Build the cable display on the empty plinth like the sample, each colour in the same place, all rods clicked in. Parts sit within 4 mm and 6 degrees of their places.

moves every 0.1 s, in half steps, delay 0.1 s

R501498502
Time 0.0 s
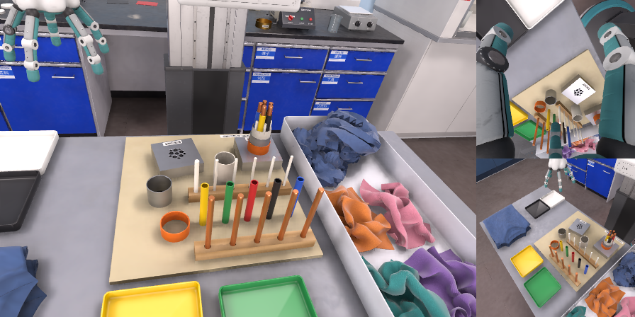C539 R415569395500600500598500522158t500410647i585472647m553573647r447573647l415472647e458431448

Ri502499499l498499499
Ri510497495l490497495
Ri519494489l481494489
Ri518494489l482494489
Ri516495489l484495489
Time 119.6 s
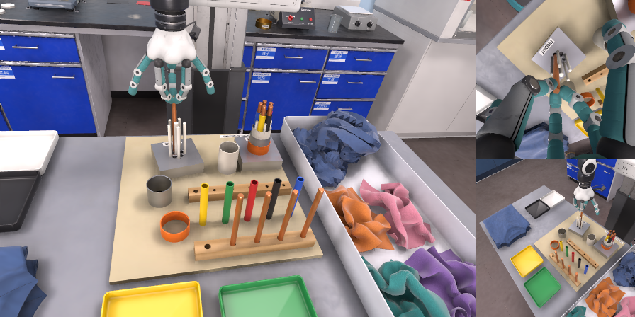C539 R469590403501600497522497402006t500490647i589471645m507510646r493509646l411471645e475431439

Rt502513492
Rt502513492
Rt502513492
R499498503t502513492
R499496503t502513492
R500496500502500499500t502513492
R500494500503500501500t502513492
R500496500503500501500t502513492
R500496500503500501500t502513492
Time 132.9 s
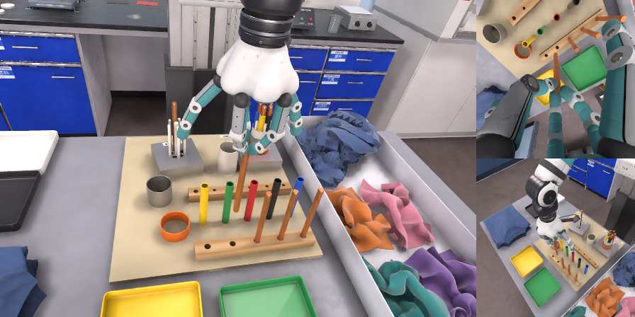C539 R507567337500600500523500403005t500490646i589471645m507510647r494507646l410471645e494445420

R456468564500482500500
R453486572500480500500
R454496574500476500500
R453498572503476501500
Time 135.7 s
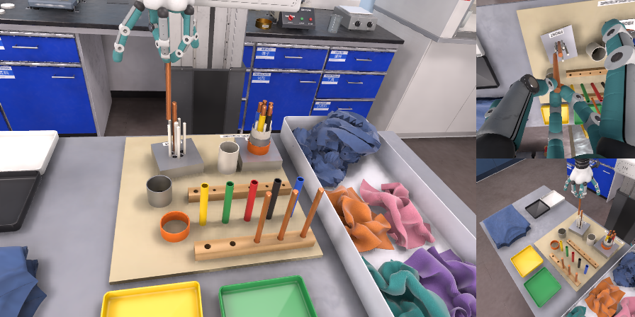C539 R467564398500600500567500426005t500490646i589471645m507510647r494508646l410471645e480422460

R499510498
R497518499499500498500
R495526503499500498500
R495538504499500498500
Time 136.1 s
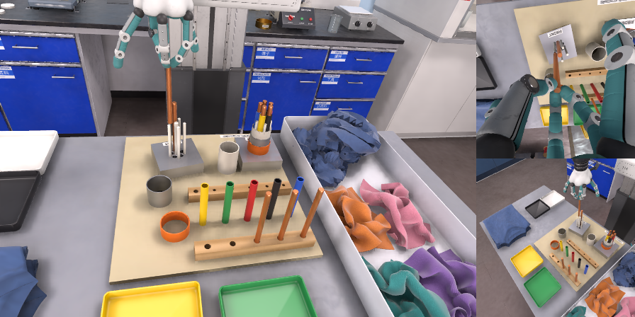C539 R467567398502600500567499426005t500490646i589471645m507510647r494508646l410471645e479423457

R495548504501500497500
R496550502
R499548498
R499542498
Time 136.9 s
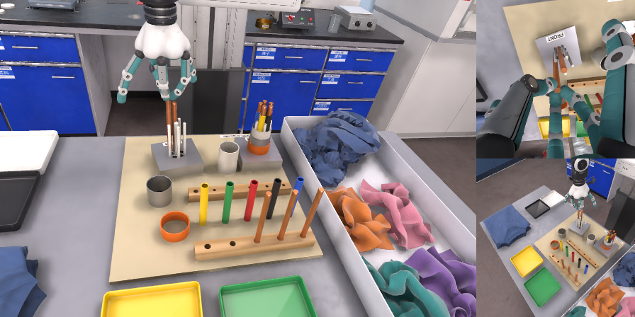C539 R466586398503600501567498426005t500490646i589471645m507510647r494508646l410471645e474431439

R499508503
R500506504
R500504504
R500502504
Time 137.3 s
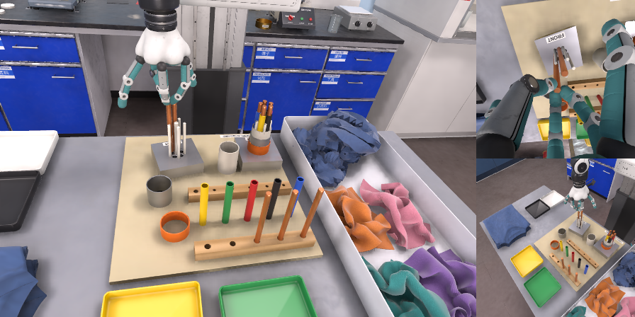C539 R466588398503600500567498426005t500490646i589471645m507510647r494508646l410471645e474432437

hold
hold
hold
hold
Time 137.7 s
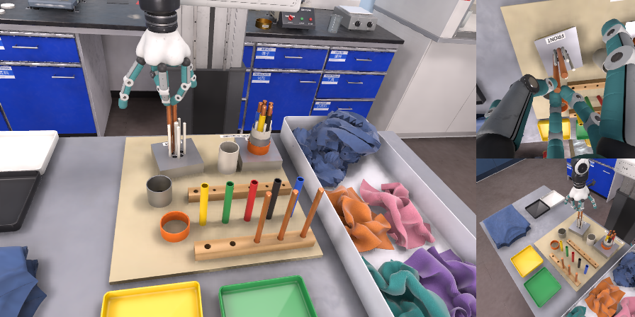C539 R466589398503600500567498426005t500490646i589471645m507510647r494508646l410471645e474433437

hold
hold
R502500504
R502502504
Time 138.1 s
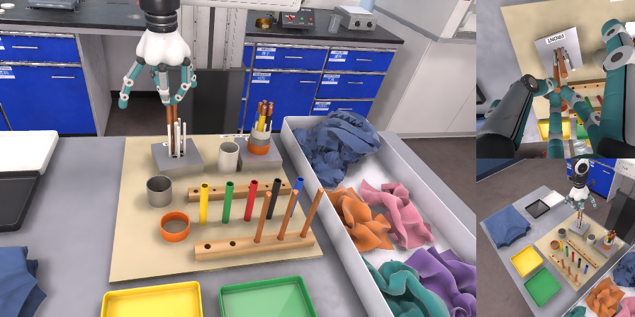C539 R466589398503600500567498426005t500490646i589471645m507510647r494508646l410471645e474433437

R499502503m491486490
R499502503
R499504503
R501504502
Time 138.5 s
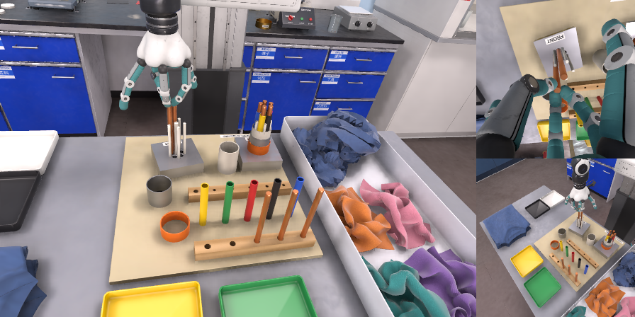C539 R466590399503600500567498426005t500490646i589471645m508510647r494507646l410471645e474433436

R500504500
R498504501
R496504502
R497504504
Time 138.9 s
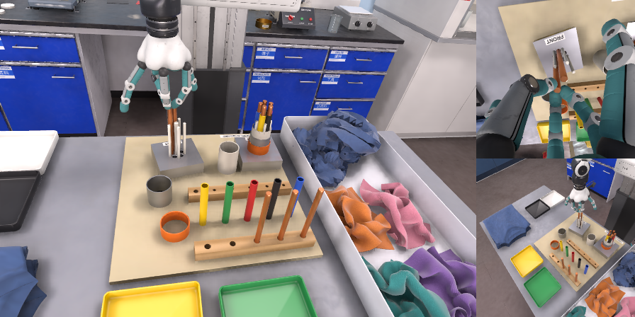C539 R466591398503600500567498426005t500490646i589471645m508510647r494507646l410471645e473434435

R499506503
R499506503
R499506503
R499504503
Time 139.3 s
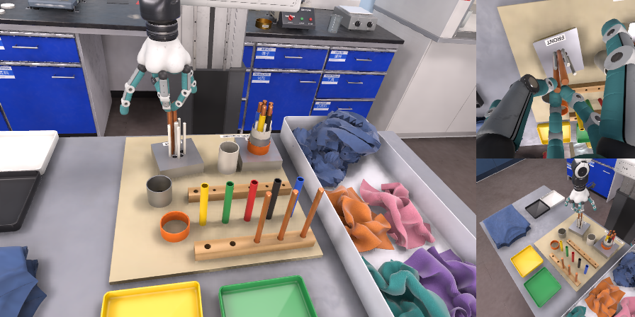C539 R466593399503600500567498426005t500490646i589471645m508510647r494507646l410471645e473435433

R498504501
R498506501
R499508503t501512493
R499510503
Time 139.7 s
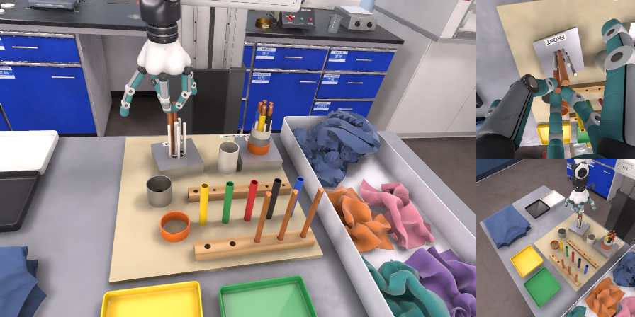C539 R466594398503600500567498426005t500490646i589471645m508510646r495507646l410471645e473436432

R499498503
hold
hold
hold
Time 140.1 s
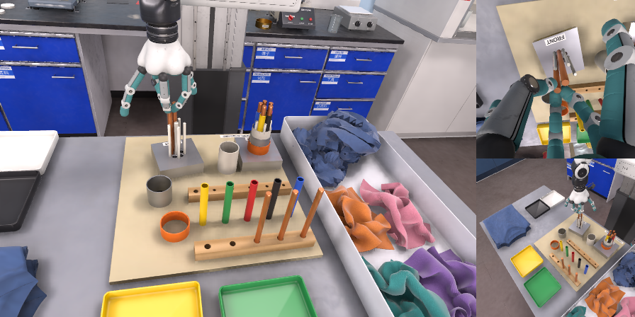C539 R466594398503600500567498426005t500490646i589471645m508510646r495507646l410471645e473436433

hold
hold
hold
hold
R497498504
hold
R500496504
hold
hold
hold
R499494503
hold
R499498503
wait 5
Rt501510494m493488492r506493495
R497498504t500504498m497495497r502497498
Rt500499500m500501500r500501500
hold
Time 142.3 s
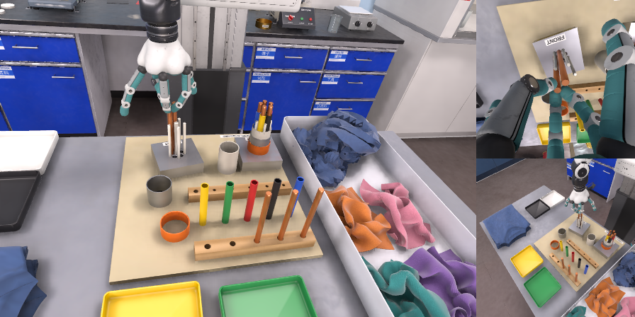C539 R466593398503600500567498426007t500490646i589471645m508511647r494508646l410471645e473435433

Rt500499500m500500499r500500499
R499498503t500499499m501500499r500500499
Rt500497499m502501499r498501499
Rt500494500i507498497m503503499r496505499l493498497
Ri513496492m503503500r496505500l485495492
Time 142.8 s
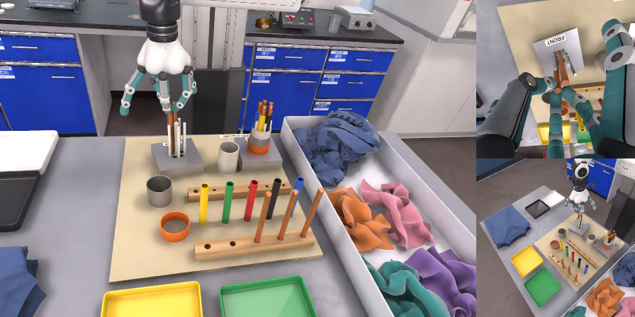C539 R466593399503600500567498426011t500488646i589471645m509513646r493510646l410471645e473435433

Ri514495491l485495490
Ri512496491m500500501l489496492
R499492503i511496491
R499482503i508497493m499499500l495498496
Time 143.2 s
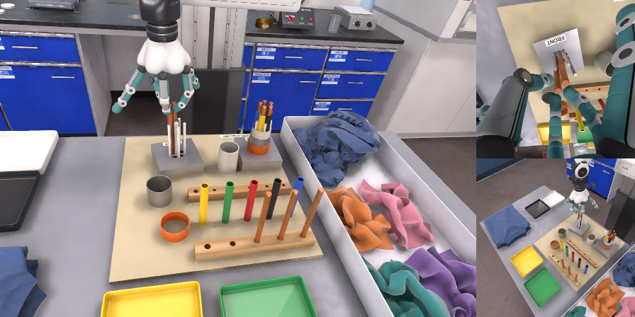C539 R466593399503600500567498426021t500482646i604466637m512516647r489515646l396466637e473435433

R499468503i506498495l494498495
R504458498l496499496
R521462483l496499496
R538474464500504500500l496499496
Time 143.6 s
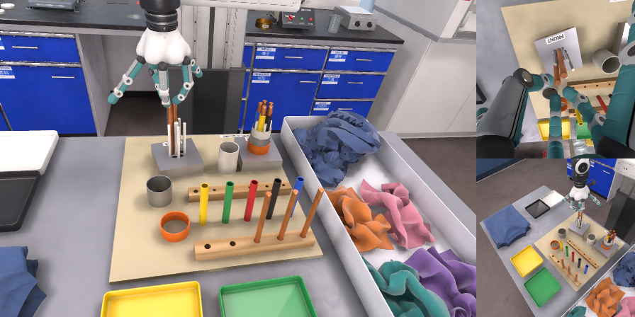C539 R467587398503600500567498426020t500482646i612463629m511515647r489515646l391465633e474431438

R551486446500510500500
R559494438500514500500
R560498435500518500500
R560498435500520500500
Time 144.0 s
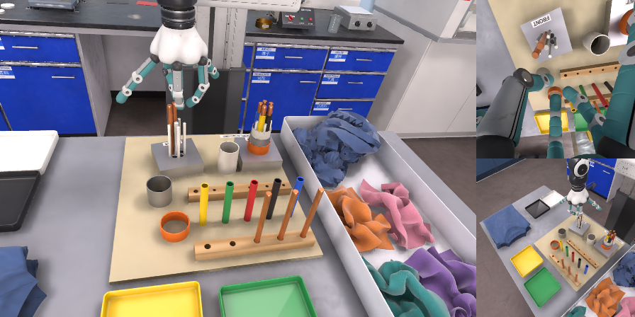C539 R477584388502600500562499422020t500482646i613463629m511515647r489515646l388464630e480432437

R558498436500522500500
R557498434498524501500
R559500433498526501500
R560500431500526500500
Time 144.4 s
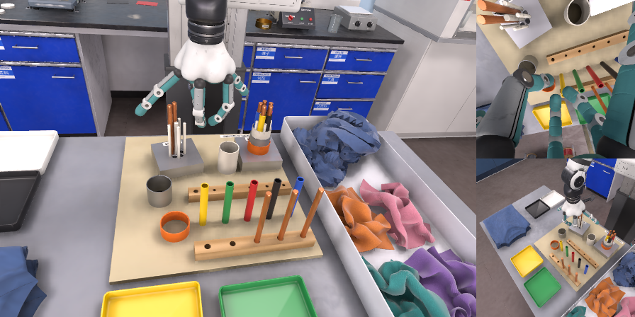C539 R490584373501600500548499412020t500482646i613463629m511515647r489515646l388464629e487436430

R558500432500524500500
R555500435498520501500
R553498441497518499500
R551496444499516498500
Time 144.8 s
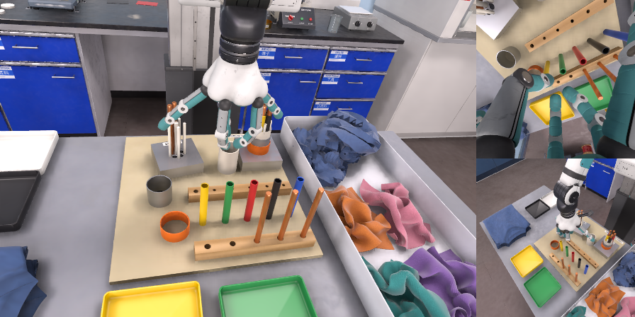C539 R503584358500600500531500405020t500482646i613463629m511515647r489515646l388464629e494443423

R545498447500512500500
R542500450500508500500
R539504456
R533510462
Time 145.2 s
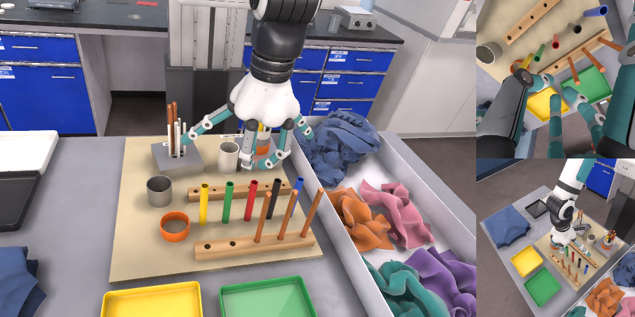C539 R514584346500600500522500402020t500482646i613463629m511515647r489515646l388464629e499450417

R522520472
R514528482497500499500
R507532492
R504532498
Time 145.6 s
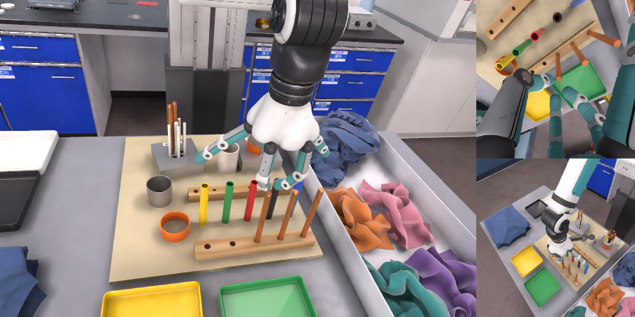C539 R520588339500600500522500402020t500482646i613463629m511515647r489515646l388464629e502456412

R501526502
R499520503
R500514500
R500512500
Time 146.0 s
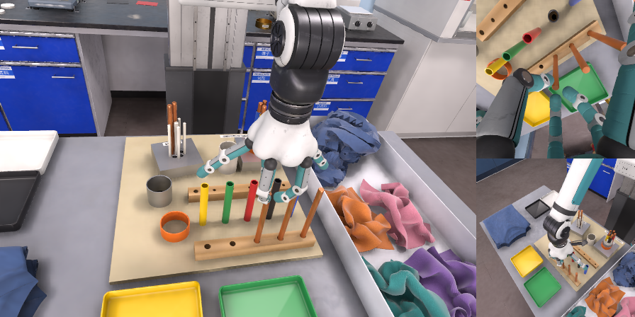C539 R521595339500600500522500402020t500482646i613463629m511515647r489515646l388464629e503460410

hold
hold
hold
hold
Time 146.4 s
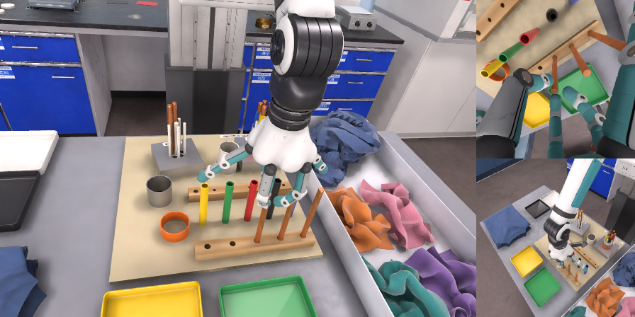C539 R521596338500600500522499402020t500482646i613463629m511515647r489515646l388464629e503462409

R496498502
R494498501
hold
hold
hold
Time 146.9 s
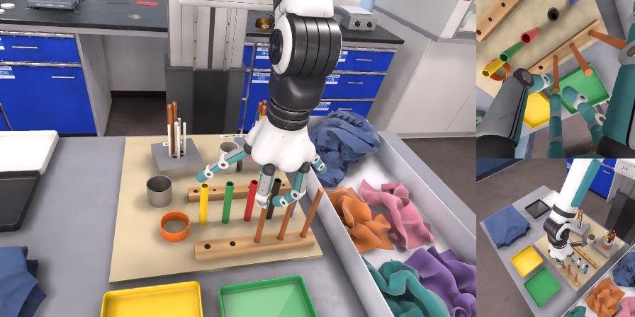C539 R521596338500600499522499402020t500482646i613463629m511515647r489515646l388464629e503461409

Rt500503500m498497500r502498500
Rt500504500m497496500r503497500
Rt500504500m497496500r503497500
Rt500504500m497496499r503496500
Rt500504500m497496499r502496500
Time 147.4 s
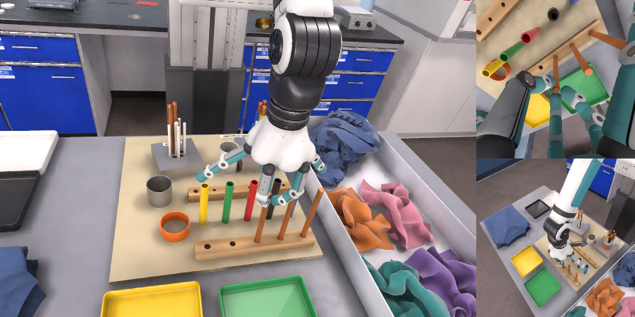C539 R521596338500600499522499402013t500486646i613463629m509512647r491513646l388464629e503461409

Rt500504500m497496500r502496500
Rt500499500m499500500r503496500
Rt500504498i499500501m498497498r502497498
Rt500510494i495502504m495493495r505494495l504501503
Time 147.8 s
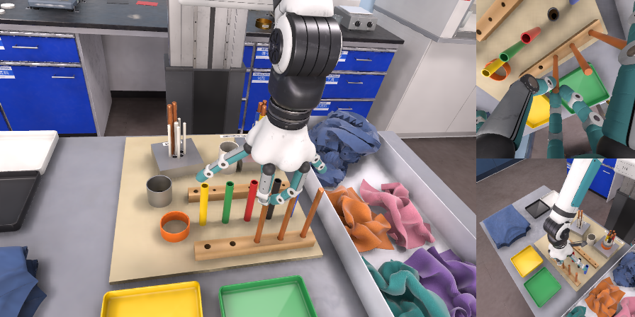C539 R521596338500600499522499402008t500488647i613463629m507510648r493510648l388464629e503461409

Rt500515492i494502505m493490493r506492493l506502505
Rt500511493i494502505m494492494r505493494l506502505
R496492502t500510494i494502505r505493495l506502505
R496486502i494502505l506502505
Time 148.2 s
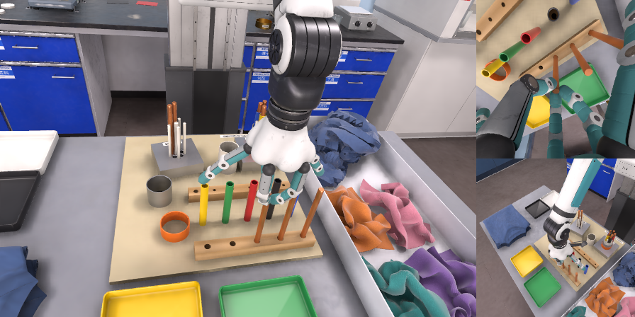C539 R521596338500600500522499402006t500489646i607465634m507509647r493509646l393465633e503462409

R496476502i494502504l506502504
R496468502i494502504l506502504
R497456504i494502504l506502504
R495444504t500511493i493502504m494491493r506492494l507502504
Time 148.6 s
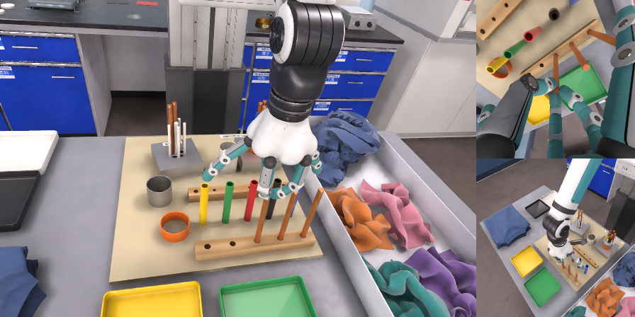C539 R520592338500600499522499402006t500489646i600467639m507509646r493509646l400467639e503459411

R496432502t500512493i493502504m493490493r507491494l507502504
R497424499t500514491i494502503m492489492r508490493l507502504
R497416504i495502502l505502503
R495412512
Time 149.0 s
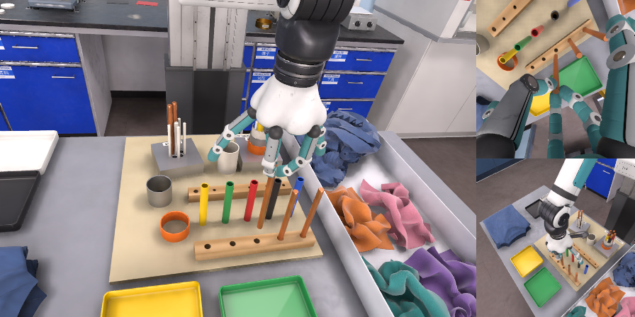C539 R520578338500600499522499402006t500490646i592470644m507509646r493509646l408470643e501451416

R484420526
R470438544500502500500
R456460560502504499500
R446480567503506501500
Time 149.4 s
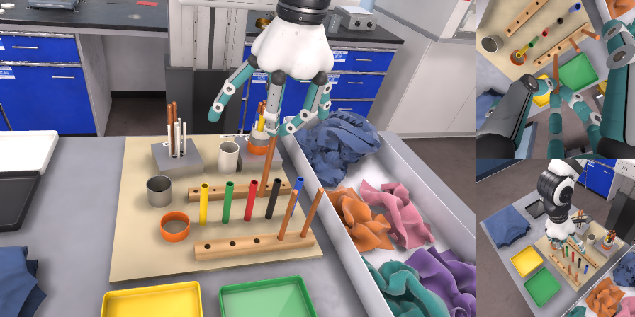C539 R517562344500600499521499402006t500490646i589471645m507509646r493509646l411471645e498441426

R445494569
R447500568500504500500
R448500570500506500500
R446496571501506502500
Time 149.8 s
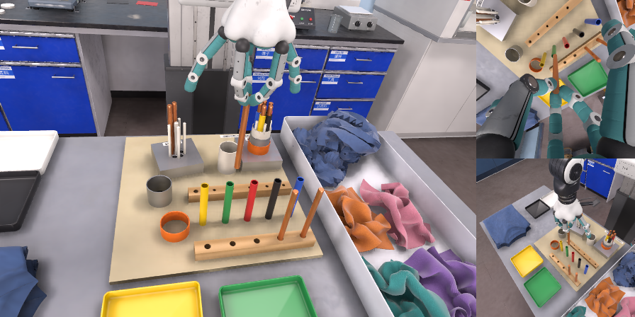C539 R506560358500600499518499402006t500490646i589471645m507509646r493509646l411471645e493432436

R447494573503504501500
R445494574502504499500
R446496571500504500500
R452498566501504502500
